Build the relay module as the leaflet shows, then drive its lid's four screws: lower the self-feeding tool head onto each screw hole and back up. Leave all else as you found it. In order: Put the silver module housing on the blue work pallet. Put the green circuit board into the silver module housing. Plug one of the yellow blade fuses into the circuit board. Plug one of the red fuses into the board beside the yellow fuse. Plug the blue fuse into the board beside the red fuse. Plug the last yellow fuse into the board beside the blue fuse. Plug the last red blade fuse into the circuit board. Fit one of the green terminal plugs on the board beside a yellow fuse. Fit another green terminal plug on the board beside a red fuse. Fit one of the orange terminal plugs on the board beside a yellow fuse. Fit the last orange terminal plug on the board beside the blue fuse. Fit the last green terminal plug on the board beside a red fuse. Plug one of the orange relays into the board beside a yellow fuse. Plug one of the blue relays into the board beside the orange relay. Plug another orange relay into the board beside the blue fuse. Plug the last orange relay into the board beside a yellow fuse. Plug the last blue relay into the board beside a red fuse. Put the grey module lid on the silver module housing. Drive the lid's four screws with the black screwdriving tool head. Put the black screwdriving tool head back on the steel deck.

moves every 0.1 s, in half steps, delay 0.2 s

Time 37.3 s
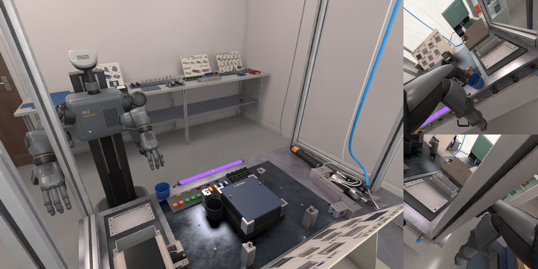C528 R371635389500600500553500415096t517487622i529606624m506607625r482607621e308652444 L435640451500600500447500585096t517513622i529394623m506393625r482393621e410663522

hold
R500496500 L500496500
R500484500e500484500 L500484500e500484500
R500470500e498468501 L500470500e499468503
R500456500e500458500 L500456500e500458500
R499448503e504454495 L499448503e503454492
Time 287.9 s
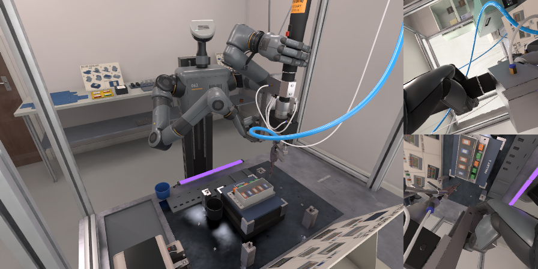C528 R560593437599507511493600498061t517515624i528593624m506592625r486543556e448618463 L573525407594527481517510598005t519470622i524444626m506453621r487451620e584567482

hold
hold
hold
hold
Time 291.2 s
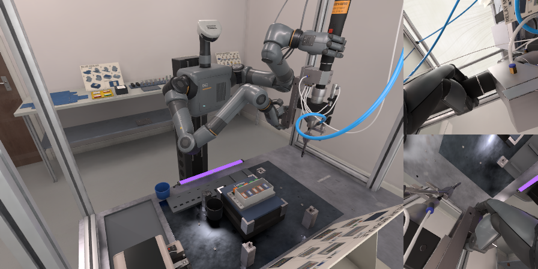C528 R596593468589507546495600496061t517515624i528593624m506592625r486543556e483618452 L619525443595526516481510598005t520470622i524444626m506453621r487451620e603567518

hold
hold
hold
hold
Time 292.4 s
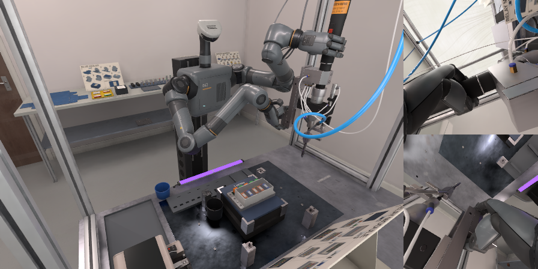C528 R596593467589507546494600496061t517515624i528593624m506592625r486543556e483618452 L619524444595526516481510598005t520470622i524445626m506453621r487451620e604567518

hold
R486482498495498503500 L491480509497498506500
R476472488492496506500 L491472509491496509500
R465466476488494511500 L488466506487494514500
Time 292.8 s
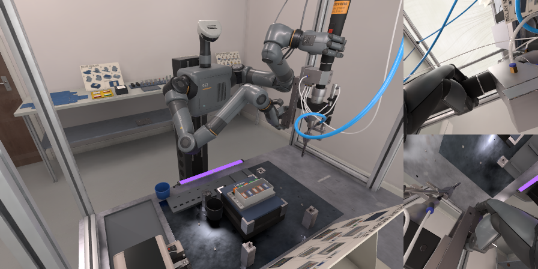C528 R596593468589507546494600496061t517515624i528593624m506592625r486543556e483617452 L619524444595526516481510598005t520470622i524445626m506453621r487451620e603566518

R452466464483494516500 L483468502484496517500
R435476446478498518500 L472480494479500520500
R424490436476502519500 L460494487477502521500
R430498444479502516500 L460504487480504517500
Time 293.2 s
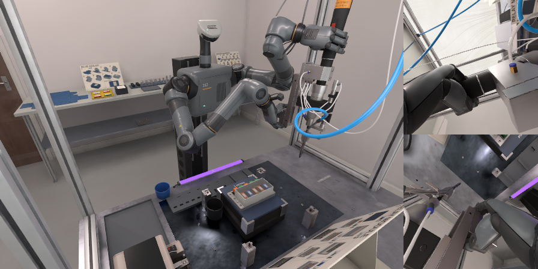C528 R590589462586517548487599489061t516515624i528593624m506592625r486543556e482613447 L619521443593534516477515596005t519470622i524445626m506453621r487451620e601564516

R445500459481502512500 L466504491482504514500
R455500470483504511500 L473504496483504511500
R456500471484504513500 L476504501483506511500
R445506459479504516500 L470514500479506516500
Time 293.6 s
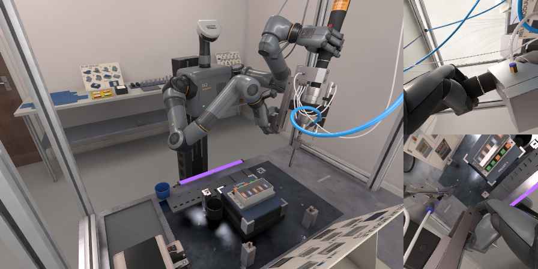C528 R577591448584532543477594476061t517515624i528593624m506592625r486543556e474609442 L613524438588546509477526594005t519470622i524445626m506453621r487451620e598566513

R432510448473506517500e435462475 L463524494475508517500
R427514443472508519500e426456475 L462532493474510518500
R430512449472508519500e441468486 L465534498472508519500
R437512456470506520500e453478493 L472538503470508520500
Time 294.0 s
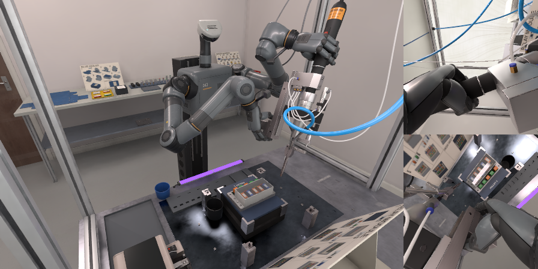C528 R567594438582546535466587464061t517515624i528593624m506592625r486543556e464605439 L609531436584554497479537590005t519470622i524445626m506453621r487451620e597573512

R443510464470506520500e457480495 L480540508472510519500
R454506472474506518500e464482496 L483534511475508517500
R461504477478506514500e471482497 L483524511480506513500
R467502484483504511500 L484516508485504510500
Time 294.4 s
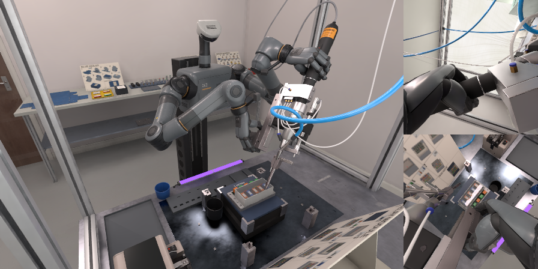C528 R553600426576561520454574451061t516514624i528592624m506591625r486543556e452599438 L603543433576562480479552583005t519471622i524446626m506453621r487451620e596587516

R473498492487504509500 L487508509489504510500
R484492499t503528494i499483500m500481497
L491486514
L493484513497500504500
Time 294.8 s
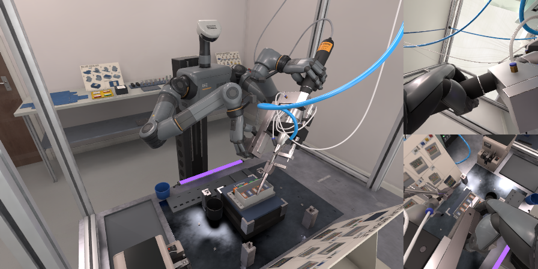C528 R548603420572568510447564445061t516513624i528591624m506591625r486543556e447597438 L602550432570565471478559577005t519471622i524446625m506453621r487452620e596596519

hold
hold
hold
hold
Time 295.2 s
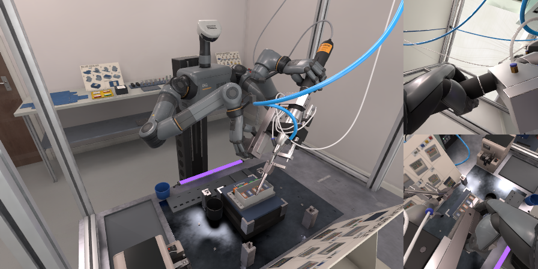C528 R548603420572569510447564445061t516513624i528591624m506591625r486543556e447597438 L602551432570565470477560577005t519471622i524446625m506453621r487452620e595596519

R492488506 L490482512
L491482514
hold
hold
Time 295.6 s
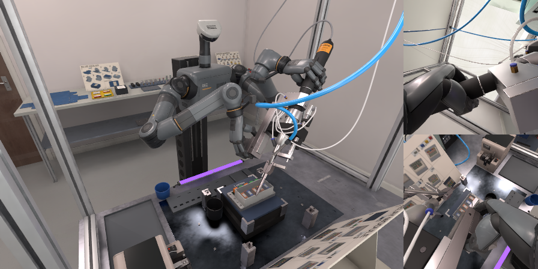C528 R547603420572569510447564445061t516513624i528591624m506591625r486543556e447597438 L602551432570565470477560577005t519471622i524446625m506453621r487452620e595596519

hold
hold
hold
hold
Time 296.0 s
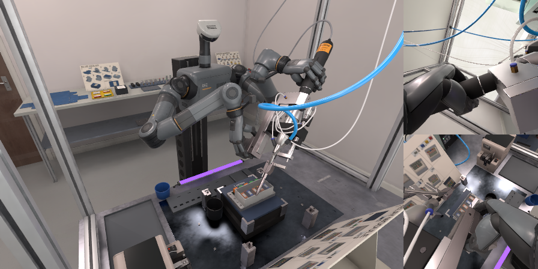C528 R547603420572569510447564445061t516513624i528591624m506591625r486543556e447597438 L602551432570565470477560577005t519471622i524446625m506453621r487452620e595596519

hold
hold
hold
Rt505528494m500482497
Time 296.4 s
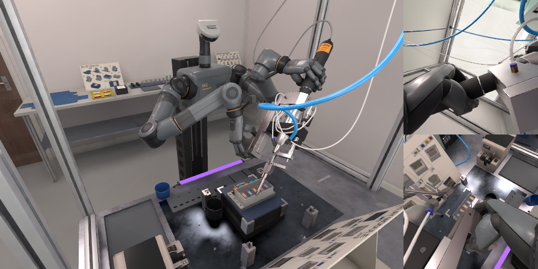C528 R547603420572569510447564445061t516513624i528591624m506591625r486543556e447597438 L602551432570565470477560577005t519471622i524446625m506453621r487452620e595596519

B500500505
B500500518
R496490509 B500500537
L499484516 B500500553
R502488512 B500500563
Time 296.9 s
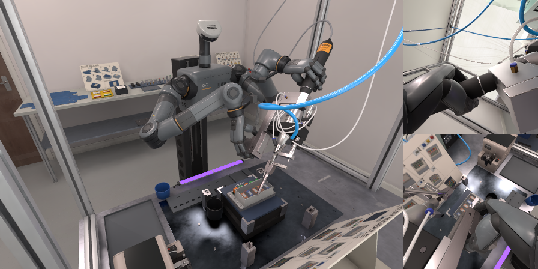C528 R549603420572568511448564444061t516513623i528591624m506591625r486543556e449597437 L603550434571565471476560576005t519471622i524446625m506453621r487452620e596596521

L501486520 B500500566
R493488508496500502500 B500500562
R488488504496500502500 B500500553
L482480505 B500500538
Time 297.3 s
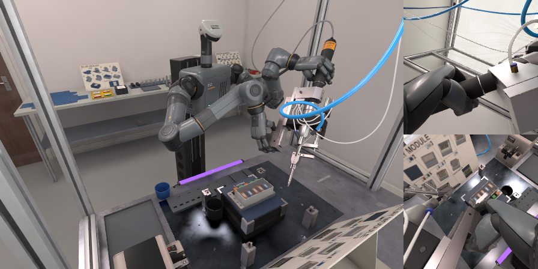C528 R573603433569569524459564435061t517513623i528591624m506591625r486543556e471597431 L624551456574565484463560571005t519471622i524446625m506453621r487452620e600596540

R484488499 B500500521
L483484502
L482484500
hold
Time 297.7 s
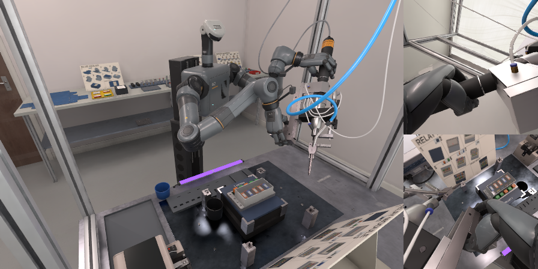C528 R588603444565569532468564430061t517513624i528591624m506590625r486543556e486597428 L635551473576565493454560565005t519471622i524446625m506453621r487452620e601596553

hold
hold
R492488506
hold
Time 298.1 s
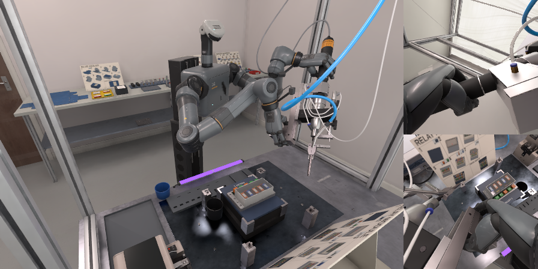C528 R586603443565569532467564430061t517513623i528591624m506591625r486543556e486597428 L634551471576565493454560566005t519471622i524446625m506453621r487452620e601596553

hold
hold
R491490505498500501500
hold
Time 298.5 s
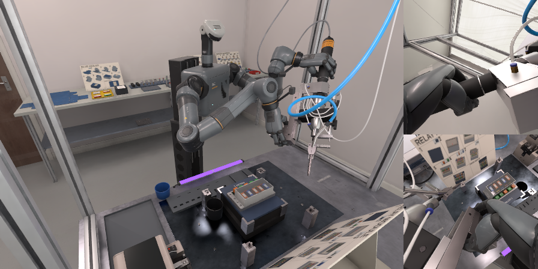C528 R587603443565569532467564430061t517513623i528591624m506591625r486543556e486597428 L634551472576565493454560566005t519471622i524446625m506453621r487452620e601596553

hold
L489484508
hold
hold
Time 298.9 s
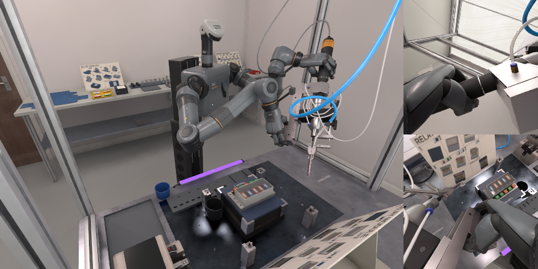C528 R587604443565568533468564430061t517513623i528591624m506591625r486543556e486597428 L634551472576565494454560566005t519471622i524446625m506453621r487452620e601596553

hold
hold
hold
L488484506
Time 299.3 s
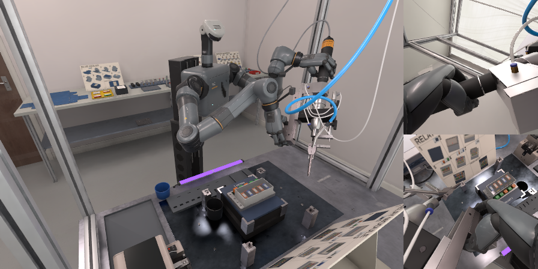C528 R587604443565568533468564430061t517513623i528591624m506591625r486543556e486597428 L634551472576565494454560566005t519471622i524446625m506453621r487452620e601596553

hold
hold
hold
hold
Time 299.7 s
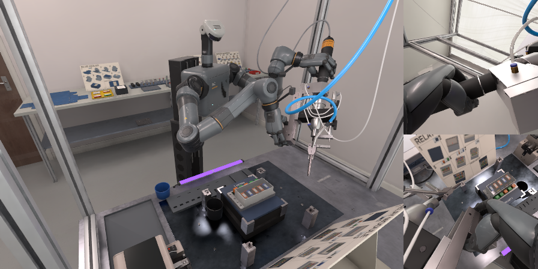C528 R587604443565569533467564431061t517513623i528591624m506591625r486543556e486597428 L634551472576565494454560566005t518471622i524446625m506453621r487452620e601596553

hold
hold
R498496505496496500500 L493494517498496501500
R506506503496492500500 L495506525496492502500
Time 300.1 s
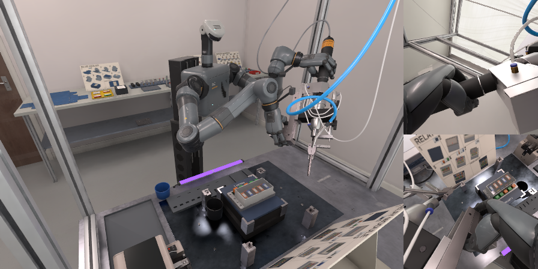C528 R587604443565568533467564431061t517513623i528591624m506591625r486543556e486597429 L634551472576565493454560566005t518471622i524446625m506453621r487452620e601596553

R515518503494488501500 L499518532496488502500
R524524503494484501500 L502524538494486501500
R533532503493480499500 L505536545494480501500
R540540504490478498500 L505544549494476501500
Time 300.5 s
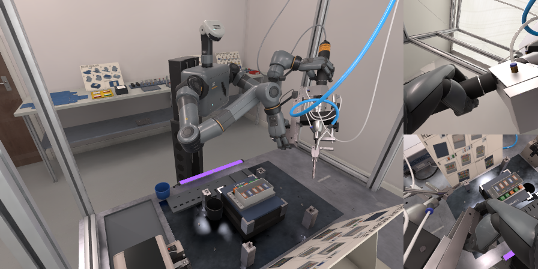C528 R591610443562569538474563427061t517513623i528591624m506591625r486543556e487599429 L636557477576565499449561560005t518471622i524446625m506453621r487452620e600601556

R549550504490474498500 L504554555491474500500
R556552503490470498500 L504560559491470500500
R559554505490470498500 L503564557491468500500
R561554504490470498500 L501564554491468500500e487534536
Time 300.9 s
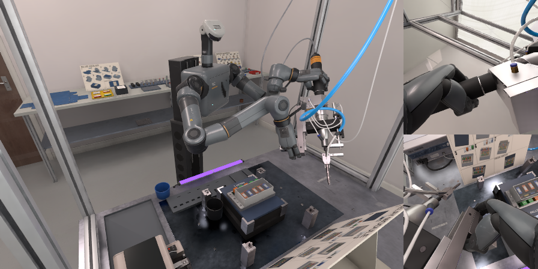C528 R602621444555570546488560421061t517513623i528591624m506591625r486543556e491601431 L639570486576564510440564548005t518471622i524446625m506453621r487452620e599608562

R560554502488470499500 L498568548489470501500
R555548496486472498500t502527495i499482500m500481497 L495568541488472502500
R540542490484476499500 L492568531488476504500e458546511
R526534489485480501500 L489560522487480505500e443552498
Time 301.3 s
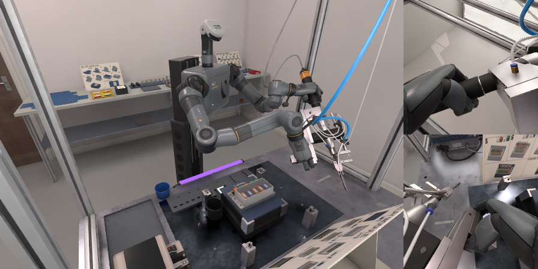C528 R616637444543573553508556417061t516513623i528591624m506591625r486543556e501603434 L642588497572565524431566528005t518471622i524446625m506453621r487452620e595616570

R515524490488486502500 L489544513489484506500e446542492
R511510494491492500500 L491524509493490504500t501473491i499515493r500501500e468524494
R504500503 L493506508496494505500
R499496507499498503500
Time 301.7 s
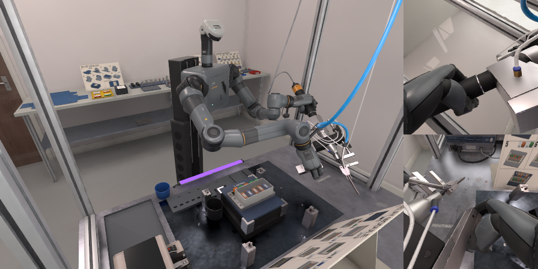C528 R622645440536579550518547414061t515513623i528591624m506591625r486543556e508603437 L641602501568568527428568514003t519471622i524451624m506453621r487453620e584626572

R497492506t505527495 L493488504i499512495r500501500
hold
hold
hold
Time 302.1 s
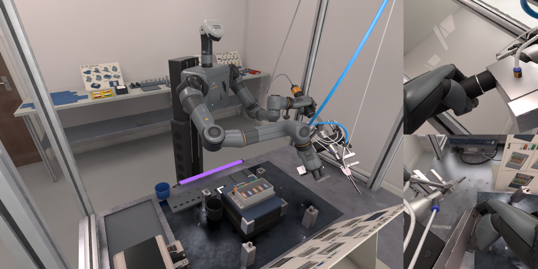C528 R623646440536579549520545413061t515513623i528591624m506590625r486543556e509603437 L641604502568568528427568511002t518471622i524451624m506453621r487454620e583627571

hold
hold
Rt506527495
hold
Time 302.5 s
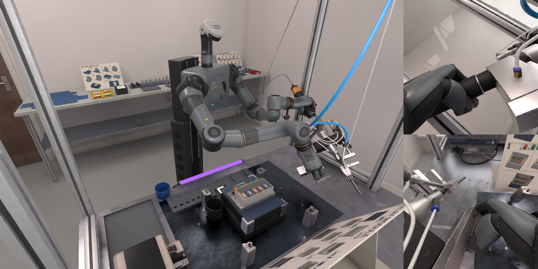C528 R623646440536579549520545413061t515513623i528591624m506590625r486543556e509603437 L641604501568568528427568512002t518471622i524450624m506453621r487454620e583627571

hold
hold
hold
hold
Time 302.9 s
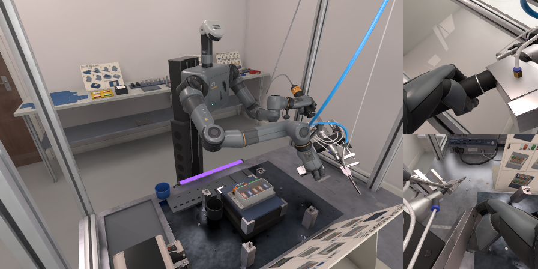C528 R623646440536579549520545413061t515513623i528591624m506590625r486543556e508603437 L641604501568568528427568512002t518471622i524450624m506453621r487454620e583627571

hold
hold
hold
hold
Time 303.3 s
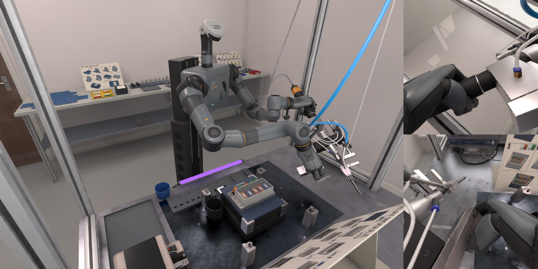C528 R623646440536579549520545413061t515513623i528591624m506590625r486543556e508603437 L641604501568568528427568512002t518471622i524450624m506453621r487454620e583627571

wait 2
Rt507528495 Lr500501499
R494486505504502503500 L492482502499502503500
R487480505505504502500 L491470496503504501500
R479470502509508500500 L490452485504508500500i499515493
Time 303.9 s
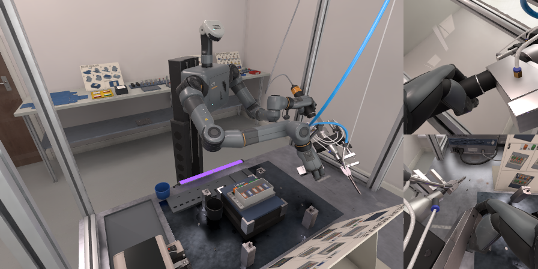C528 R623646440536579549520545413061t515513623i528591624m506590625r486543556e508603437 L641604501568568528427568512002t518471622i524450624m506453621r488454619e583627571

R470460498512514498500 L486438473506514499500
R465452493512520494500e465496485 L485426467509520495500
R461448494511524492500e459498486 L484422461510524493500
R461448494509528491500e459502490 L485424458509526491500
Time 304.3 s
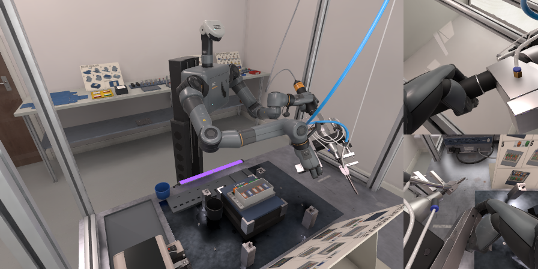C528 R620643440540576551516549415061t516513624i528591624m506590625r486543556e504604435 L641597498571565526430569519002t518470622i524451624m506453621r488455619e585625569

R463454494508528489500e459504495 L486432460506528490500
R465462493505528488500e462508497 L487444462505530488500
R469470493503530489500e466510500 L490452460503530489500
R472476494502532487500e470512502 L492458459502530490500
